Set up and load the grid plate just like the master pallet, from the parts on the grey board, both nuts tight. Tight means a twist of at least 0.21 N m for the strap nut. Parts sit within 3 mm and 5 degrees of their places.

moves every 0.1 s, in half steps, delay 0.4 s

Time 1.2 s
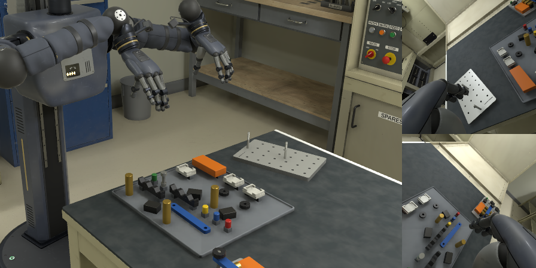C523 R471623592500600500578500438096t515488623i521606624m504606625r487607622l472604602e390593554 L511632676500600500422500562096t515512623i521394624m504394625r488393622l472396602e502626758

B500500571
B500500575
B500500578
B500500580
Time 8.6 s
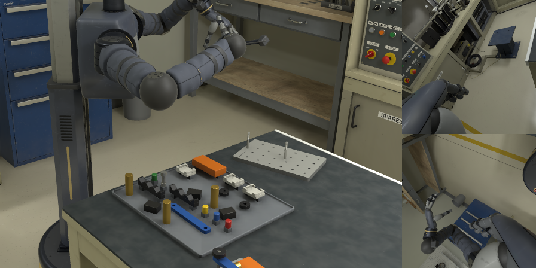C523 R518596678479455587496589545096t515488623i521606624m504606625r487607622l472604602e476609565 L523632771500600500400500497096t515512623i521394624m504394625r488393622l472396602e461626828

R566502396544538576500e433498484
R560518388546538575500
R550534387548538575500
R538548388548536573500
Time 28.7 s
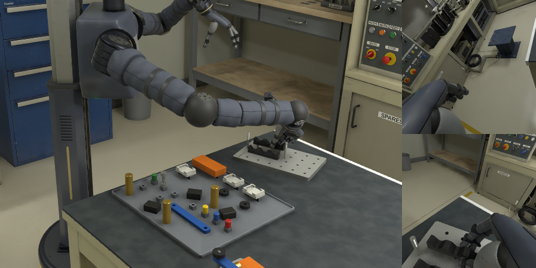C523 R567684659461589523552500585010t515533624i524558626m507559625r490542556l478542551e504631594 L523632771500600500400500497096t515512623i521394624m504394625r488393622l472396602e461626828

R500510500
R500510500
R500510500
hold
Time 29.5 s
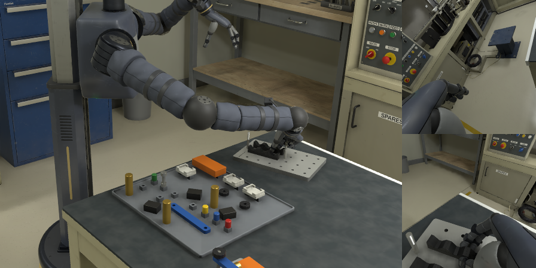C523 R567688659461588526554499584010t515533624i524558626m507559625r490542556l478542551e503634595 L523632771500600500400500497096t515512623i521394624m504394625r488393622l472396602e461626828

R500498498t500498500i500503500m500503500
R500490500t500498500i500504500m500504500
R500478500t500496500i500507500m500505500r500499502l500499501
R498456500t500498500i500505500m500504500r500499504l500499504
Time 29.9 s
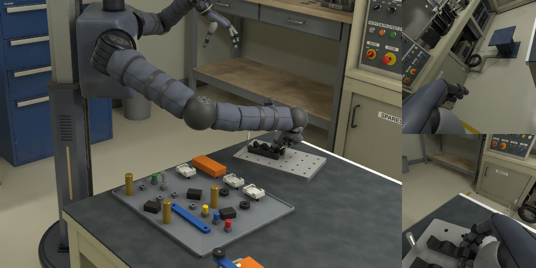C523 R567688659461588526554499584013t515531625i524559626m507559625r490542556l478542551e503634595 L523632771500600500400500497096t515512623i521394624m504394625r488393622l472396602e461626828

R496442498r500497504l501498506
R485460491r500499506l500500504
R473488482l500500503e478488467
R461502476r500501503
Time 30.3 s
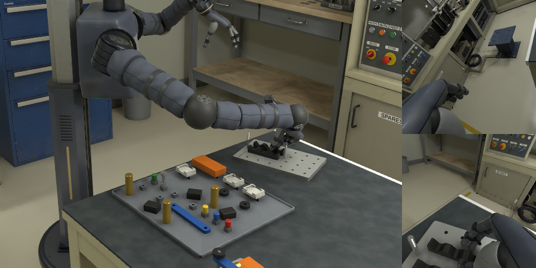C523 R567684659461588526554500584022t514528625i524565626m507564625r490541557l478541551e503633594 L523632771500600500400500497096t515512623i521394624m504394625r488393622l472396602e461626828

R458500474r500500502l500500502
R467494480r500500502
R479488487l501500501
R492490494l501499501
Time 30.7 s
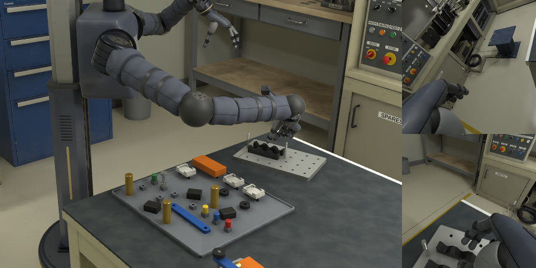C523 R563678656461588526554500584023t514528624i524566626m507566625r490540563l478540557e501629589 L523632771500600500400500497096t515512623i521394624m504394625r488393622l472396602e461626828

Rl501499501
hold
hold
R490494495t501496500i499503499m500504500
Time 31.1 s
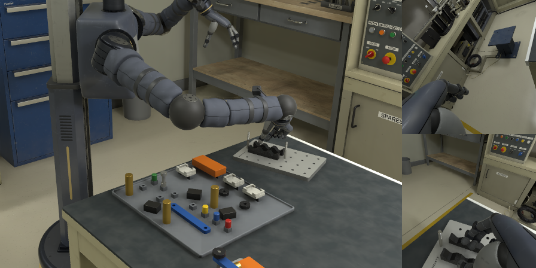C523 R556676652461588526554499584023t514528624i524566626m507566625r490540565l478540559e495628582 L523632771500600500400500497096t515512623i521394624m504394625r488393622l472396602e461626828

R477490487t501488500i499511499m500512500
R458488474496504496500t500484500i500515500m500516500
R442488463494506492500t500488500i500512500
R423488454487512485500
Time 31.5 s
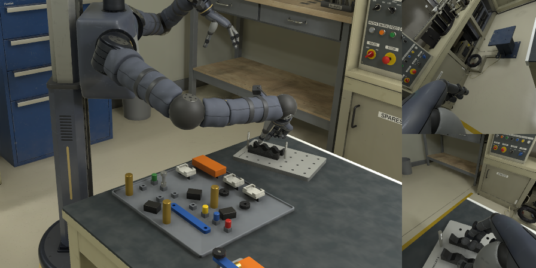C523 R556676652461588526554500584023t514528624i524566626m507566625r490540566l479539559e495628582 L523632771500600500400500497096t515512623i521394624m504394625r488393622l472396602e461626828

R409490447479518477500
R401492446474522471500
R401494448472522470500
R405498451476518473500
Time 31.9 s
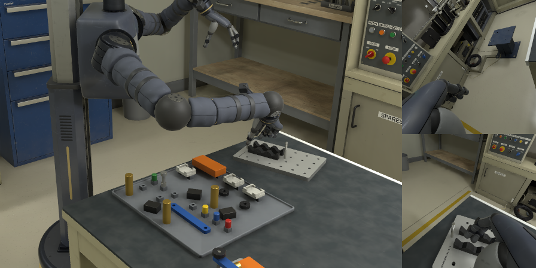C523 R546673645466591524557500582054t515512625i524581625m507582625r490540566l479539559e486625573 L523632771500600500400500497096t515512623i521394624m504394625r488393622l472396602e461626828

R413504455481514479500
R432514464487510487500
R450524473494506494500
R473530484496502498500
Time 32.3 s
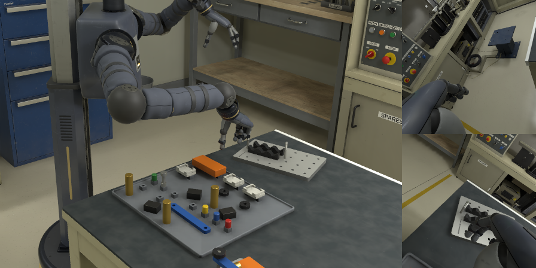C523 R526672632490599509570501571056t515511625i524582625m507583625r490540566l479539559e459615559 L523632771500600500400500497096t515512623i521394624m504394625r488393622l472396602e461626828

R492526494
R498516498
hold
hold
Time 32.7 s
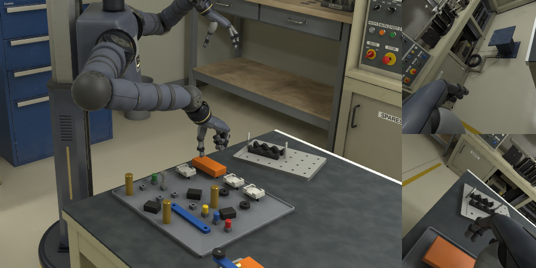C523 R512677624500600500575499566056t515511625i524582625m507583625r490540566l479539559e438606556 L523632771500600500400500497096t515512623i521394624m504394625r488393622l472396602e461626828

hold
R502508500
R502518500
R500524500
R500526500
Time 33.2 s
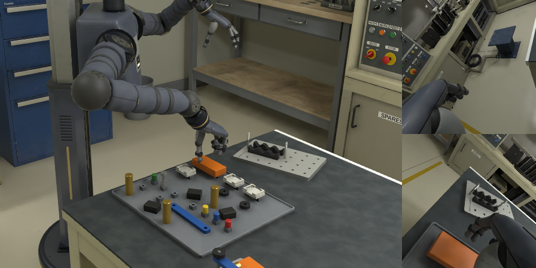C523 R512679624500600500575500566056t515511625i524582625m507583625r490540566l479539559e438606556 L523632771500600500400500497096t515512623i521394624m504394625r488393622l472396602e461626828

R500522500
R500514500
R500506500
hold
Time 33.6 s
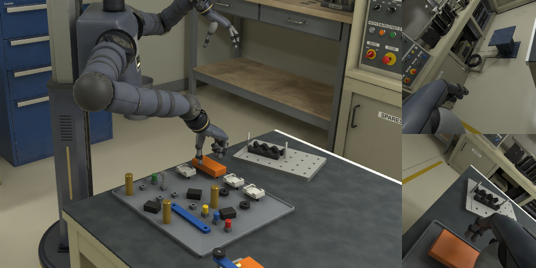C523 R512682624500600500575500566056t515511625i524582625m507583625r490540566l479539559e439607556 L523632771500600500400500497096t515512623i521394624m504394625r488393622l472396602e461626828

hold
Rt500507500i500495500m499495500
hold
Rt500506500i500495500m500495500
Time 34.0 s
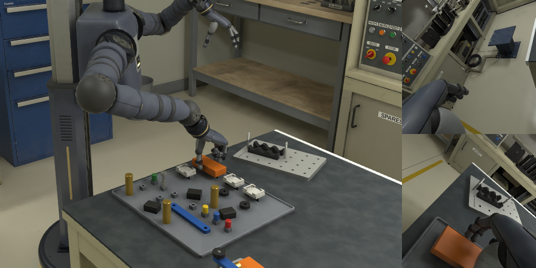C523 R512686624500600500575500566056t515511625i524582625m507583625r490540566l479539559e441608556 L523632771500600500400500497096t515512623i521394624m504394625r488393622l472396602e461626828

Rt500504500i500495500m500495500
Rt500499500i500495500m500495500
Rt500501500i501500500m500499500
Rt501511498i500497500m500497499r500500499l500500499
Rt501522496i499493499m500493498r500500497l500500497
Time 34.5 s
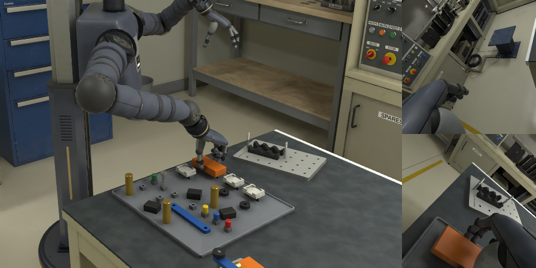C523 R512686624500600500575500566045t515517625i524577625m506577625r490540566l479539559e441608556 L523632771500600500400500497096t515512623i521394624m504394625r488393622l472396602e461626828

Rt502527493i498488498m500489497
Rm500488496r500500497l501500497
R500492502t502526493i499485497m499486496r500500497
R500478502t502525493l501501498
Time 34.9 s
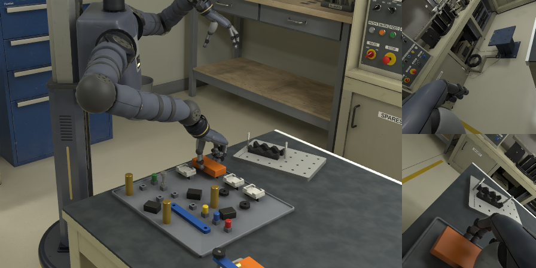C523 R512686624500600500575500566043t515518625i524576625m506576625r490540566l479539559e441608556 L523632771500600500400500497096t515512623i521394624m504394625r488393622l472396602e461626828

R511460509r500500497l500500498
R529448522500498500500
R552448541500496500500t502526493r499501497l500500498
R575456558500494500500
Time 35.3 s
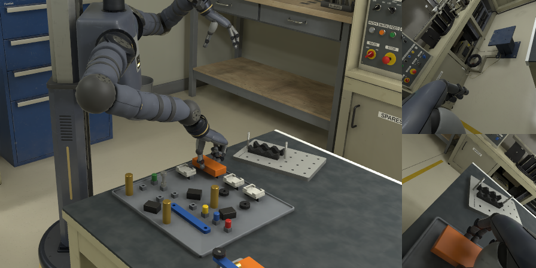C523 R512685624500600500575500566040t515520624i524576625m506576625r491540562l479539556e440608556 L523632771500600500400500497096t515512623i521394624m504394625r488393622l472396602e461626828

R588462569500490500500e617538521
R592464573500486500500m500487496r500501499l500501499e624524533
R592464573500482498500
R590468573500480498500
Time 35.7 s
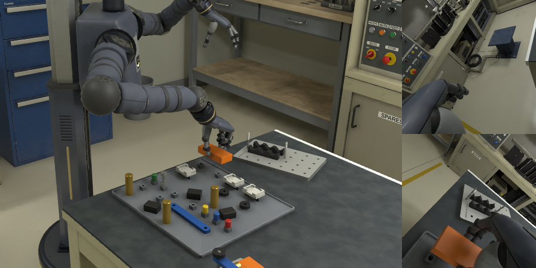C523 R518675629500600500574500567040t515520624i524575625m506575625r490540559l479540553e446610557 L523632771500600500400500497096t515512623i521394624m504394625r488393622l472396602e461626828

R592476575500482500500r500501499l500501499
R594486575500484500500
R588508571500486498500
R578536564500488498500
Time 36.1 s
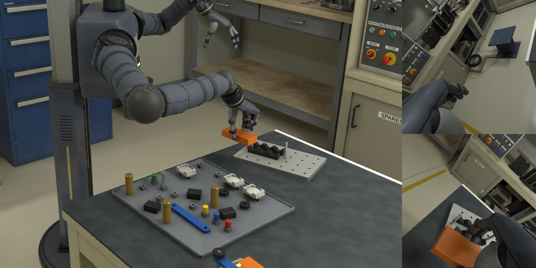C523 R538667645500600500567500575040t515520624i524575625m506575625r490541557l478541552e473617564 L523632771500600500400500497096t515512623i521394624m504394625r488393622l472396602e461626828

R559556547500492498500e547522555
R536568526500496498500
R517560509502498498500
R504546500
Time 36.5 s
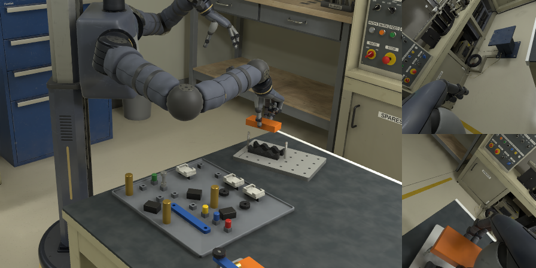C523 R559665662499600500556501583040t515520624i524575625m506575625r490542556l478542551e495621580 L523632771500600500400500497096t515512623i521394624m504394625r488393622l472396602e461626828

R500526498500500498500
R498510498
R498502500
hold
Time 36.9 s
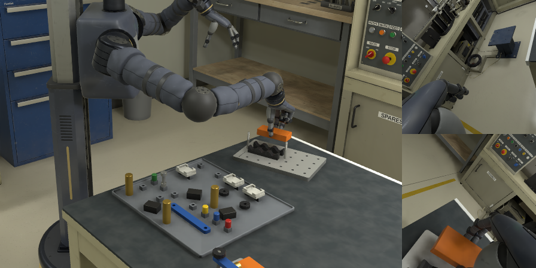C523 R568678669499600500552500585040t515520624i524575625m506575625r490542556l478542551e503626590 L523632771500600500400500497096t515512623i521394624m504394625r488393622l472396602e461626828

hold
R500500500
R500506498500500502500
R498510498498500502500
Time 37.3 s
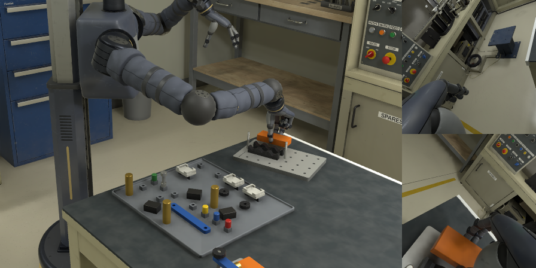C523 R568682669500600500552500585040t515520624i524575625m506575625r490542556l478542551e502628590 L523632771500600500400500497096t515512623i521394624m504394625r488393622l472396602e461626828

R498508500
R500508500
R500510500
R500510500
R500510500
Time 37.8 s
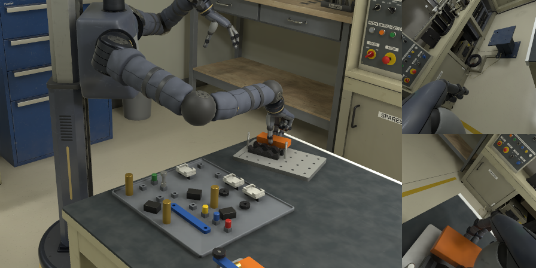C523 R567683669499600499552501585040t515520624i524575625m506575625r490542556l478542551e502629591 L523632771500600500400500497096t515512623i521394624m504394625r488393622l472396602e461626828

R500508500
R500498500 B500500500
hold
hold
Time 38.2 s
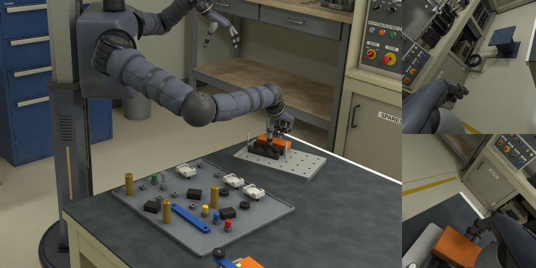C523 R568686669499600499552501585040t515520624i524575625m506575625r490542556l478542551e502630591 L523632771500600500400500497096t515512623i521394624m504394625r488393622l472396602e461626828

hold
hold
hold
R500500498t503525494r500501500
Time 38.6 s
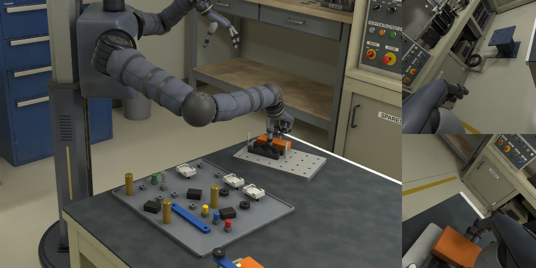C523 R568686669499600499552502585040t515520624i524575625m506575625r490542556l478542551e502630591 L523632771500600500400500497096t515512623i521394624m504394625r488393622l472396602e461626828

Rt501512498i499493499m500494499
R500498498t500499500i500501500m500500501r500499500
R500496498t500498500i500502500m500502500r500499500
R500494498t500497500i500502500m500502499
R500484500t500496500i500503500m500503499
R498470498500498502500t500494500i500504500m500504500r500499502l500499502
R485448491500494502500t500496500i500502500m500502500r500499503l500499503
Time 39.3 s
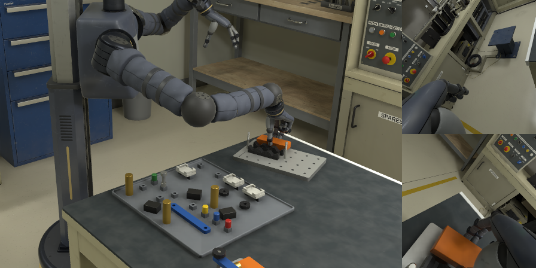C523 R568685669499600499552501585042t515519624i524576626m506576626r490542556l478542551e502630591 L523632771500600500400500497096t515512623i521394624m504394625r488393622l472396602e461626828

R469432480500488500500t500498500r500499507l501497504
R438440460500478500500l501499505
R412460439502468500500t500501500
R400484432502458500500r500500502l500500503
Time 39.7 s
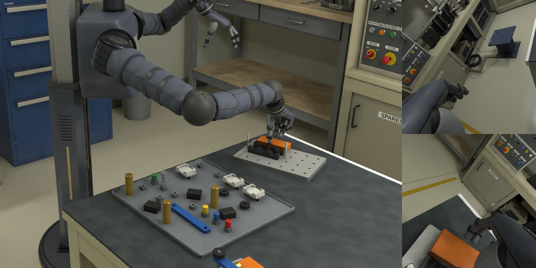C523 R567682669498600499552502586050t515515624i524580626m506580625r490541557l478541551e502628591 L523632771500600500400500497096t515512623i521394624m504394625r488393622l472396602e461626828

R400500432500448502500r500500502e433488444
R406506435500442502500r500500502l500500502
R412508441500440502500
R415508443500438502500
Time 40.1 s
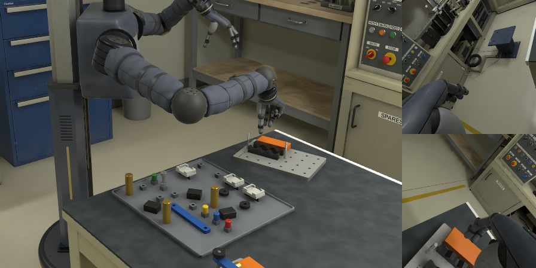C523 R555670660499600499537501593053t515513624i524580626m506580625r490540563l479540557e494624580 L523632771500600500400500497096t515512623i521394624m504394625r488393622l472396602e461626828

R414508441500438502500
R408510437500440502500
R402512434500444502500
R400512432500452502500
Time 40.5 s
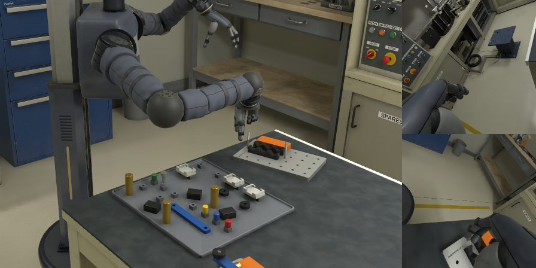C523 R534670645500600499496501600052t515513624i524580626m506580625r490540566l478539559e480622569 L523632771500600500400500497096t515512623i521394624m504394625r488393622l472396602e461626828

R404514433500462502500
R419522445500474502500
R437532458500484502500
R465536476500492502500
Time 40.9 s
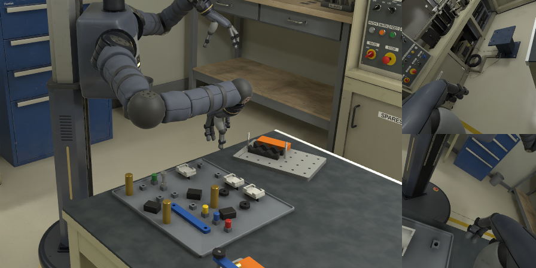C523 R514672631501600499453501588052t515513624i524580626m506580625r490540566l478539560e468619563 L523632771500600500400500497096t515512623i521394624m504394625r488393622l472396602e461626828

R485532491500496502500
R496518496
hold
R500500500
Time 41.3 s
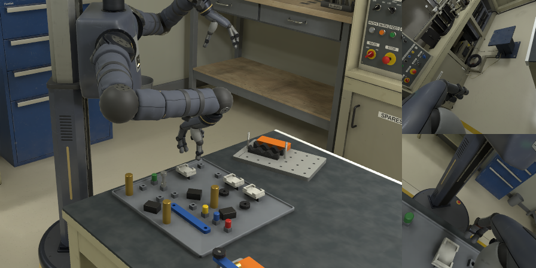C523 R496676619501600500435500576052t515513624i524580626m506580625r490540566l478539560e453614558 L523632771500600500400500497096t515512623i521394624m504394625r488393622l472396602e461626828

hold
R500502500t500496500i500504500m500504500
R500510502t500494500i500506500m500506500
R500518502
R500526502
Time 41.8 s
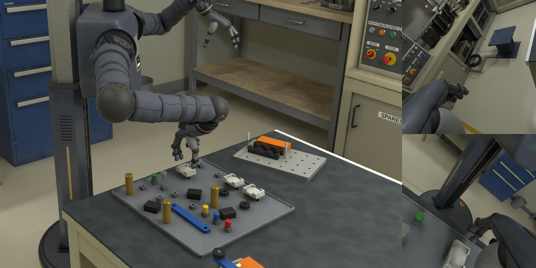C523 R495681617500600500434500575052t515513624i524580626m506580625r490540566l478539560e452614558 L523632771500600500400500497096t515512623i521394624m504394625r488393622l472396602e461626828

R500528500
R500522500
R500516500
hold
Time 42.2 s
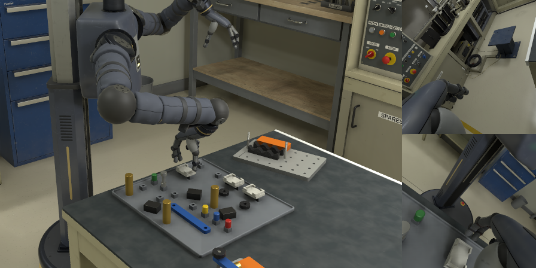C523 R495684618500600500434500575063t515508624i524586626m506586625r490540566l478539560e453615558 L523632771500600500400500497096t515512623i521394624m504394625r488393622l472396602e461626828

hold
hold
Rt500506500i500496500m500495500
hold
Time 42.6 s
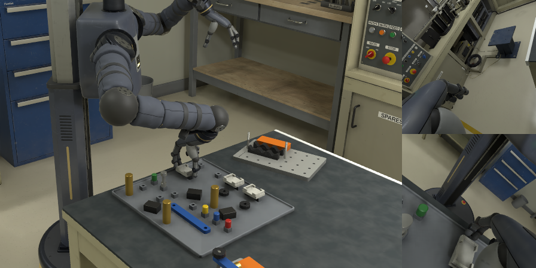C523 R495688618500600500434500575063t515508624i524586626m506586625r490540566l478539560e454616558 L523632771500600500400500497096t515512623i521394624m504394625r488393622l472396602e461626828

R500500500t500506500i500496500m500495500
Rt500504500i500495500m500495500
Rt500504500i500495500m500495500
Rt500499500i500495500m500501500
Rt500505500i499498500m500498500
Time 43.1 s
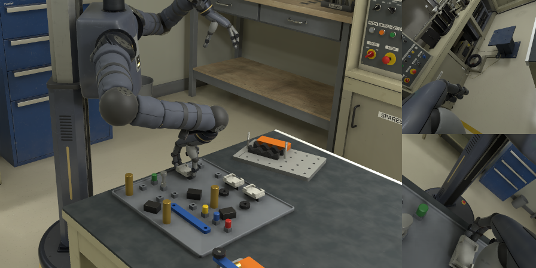C523 R495688618500600500434500575055t515513624i524583626m506582625r490540566l478539560e454616558 L523632771500600500400500497096t515512623i521394624m504394625r488393622l472396602e461626828

Rt501515498i499495499m500494499r500500498l500500498
Rt501524496i499491499m500489498r500500497l501500497
Rt501523495i499490498m499489497
R500492500t501524495i499487498m499487497r500500497l501501498
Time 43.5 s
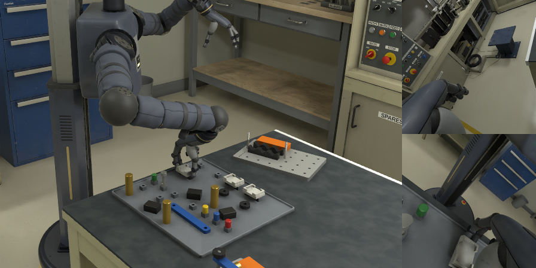C523 R495688618500600500434500575052t515512625i524579626m506580625r490540566l478539560e454616558 L523632771500600500400500497096t515512623i521394624m504394625r488393622l472396602e461626828

R500478500r500500497l500500498
R514464503500504500500l500500498
R541456508500508500500r500500497l500500498
R571462512500512500500e547512511
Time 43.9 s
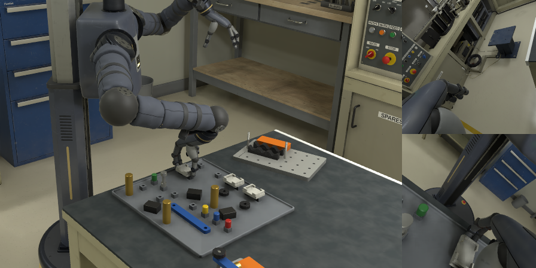C523 R495688618500600500434500575049t515516624i524579625m506579625r491540563l479540557e454616558 L523632771500600500400500497096t515512623i521394624m504394625r488393622l472396602e461626828

R599476516500520500500r499501497l500501498e565520518
R613486520500528500500e576522526
R617490519498536500500
R617490519498544500500r500501499l500501498
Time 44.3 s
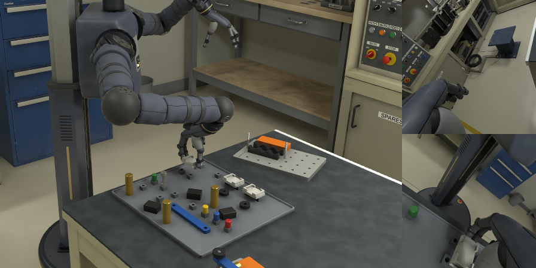C523 R501680619500600500437500578048t515515624i524579625m506579625r491540559l479540554e455616559 L523632771500600500400500497096t515512623i521394624m504394625r488393622l472396602e461626828

R613490520500552498500
R611490520500556498500
R607492518500558498500r500501499e546500525
R607492518500558498500
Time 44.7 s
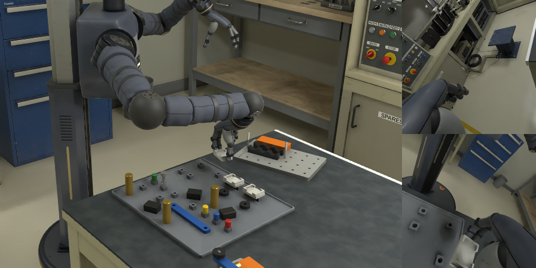C523 R526677623499600500457500590048t515515624i524579625m506579625r490541557l478541552e471621564 L523632771500600500400500497096t515512623i521394624m504394625r488393622l472396602e461626828

R609492518500558498500
R613492520498554498500
R617492519498548498500
R617498519500542496500
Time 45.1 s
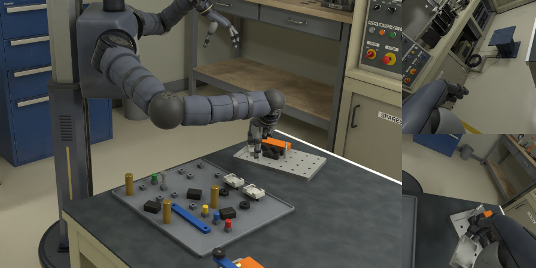C523 R550675628499600500499500600048t515515624i524579625m506579625r490542556l478542551e482623571 L523632771500600500400500497096t515512623i521394624m504394625r488393622l472396602e461626828

R611512518500532496500e564498568
R593526515498524498500
R567542510498516498500
R538548506500510498500
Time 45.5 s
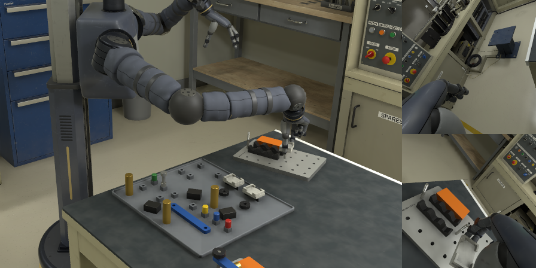C523 R575673633498600500536500593048t515515624i524579625m506579625r490542556l478542551e495624580 L523632771500600500400500497096t515512623i521394624m504394625r488393622l472396602e461626828

R516542501
R504528498
R500512500498500498500
R500502500
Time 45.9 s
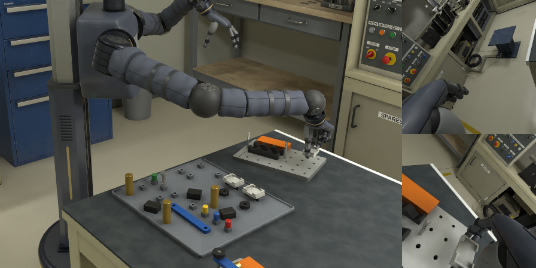C523 R593680636499600501551500586048t515515624i524579625m506579625r490542556l478542551e507625596 L523632771500600500400500497096t515512623i521394624m504394625r488393622l472396602e461626828

hold
hold
R498502498500500498500
R498508498
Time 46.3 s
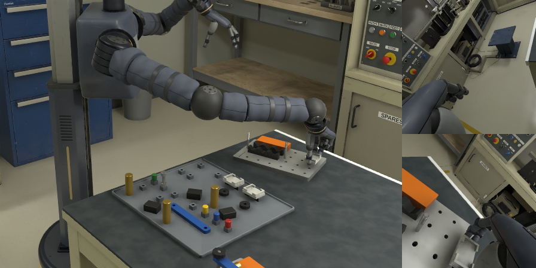C523 R595684636499600500552500586048t515515624i524579625m506579625r490542556l478542551e508628599 L523632771500600500400500497096t515512623i521394624m504394625r488393622l472396602e461626828

R498510498500500498500
R500510500
R500508500
R500508502
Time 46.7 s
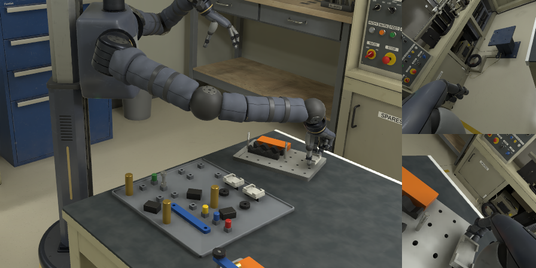C523 R594685636500600500552500585048t515515624i524579625m506579625r490542556l478542551e508628599 L523632771500600500400500497096t515512623i521394624m504394625r488393622l472396602e461626828

R500508500
R500510500
R500508500
R500504500
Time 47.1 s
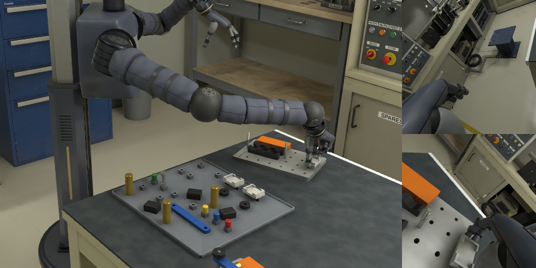C523 R594687636501600500552500585048t515515624i524579625m506579625r490542556l478542551e507629599 L523632771500600500400500497096t515512623i521394624m504394625r488393622l472396602e461626828

hold
hold
Rt501512499i500494500m500494499
R500500500t501500500i500499500m500499500
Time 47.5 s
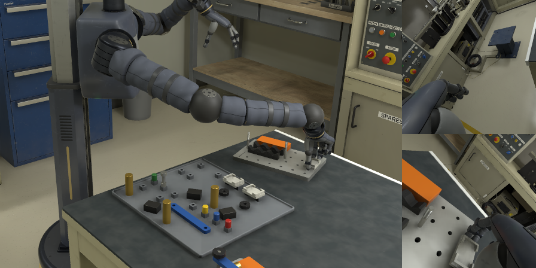C523 R594689636501600500552500585048t515515624i524579625m506579625r490542556l478542551e508630599 L523632771500600500400500497096t515512623i521394624m504394625r488393622l472396602e461626828

R500498500t500498500i500501500m500501500
R500496498t500498500i500503500m500503500
R500484498t500498500i500504500m500504500
R496470498t500496500i500505500m500504500r500499502l500499501
R473458488i500502500r500497503l501497503
R444456473500504500500t500498500r500499506l500499504e451476423
R415466457500508500500r500499504l500499503e426474402
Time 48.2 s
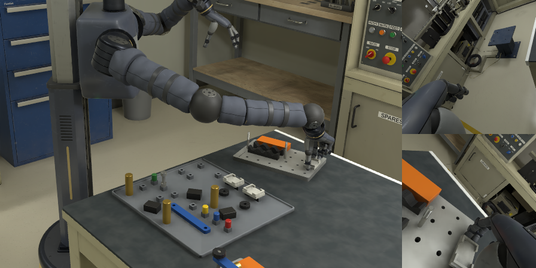C523 R594688636501600500552500585054t515512625i524581626m506581625r490542556l478542551e508630599 L523632771500600500400500497096t515512623i521394624m504394625r488393622l472396602e461626828

R395478448502512500500r500500503l501500505
R387486444502516502500r500500502l501499504
R387490444502520502500r500500502l501500504
R387490444502522502500r500500502l500500502
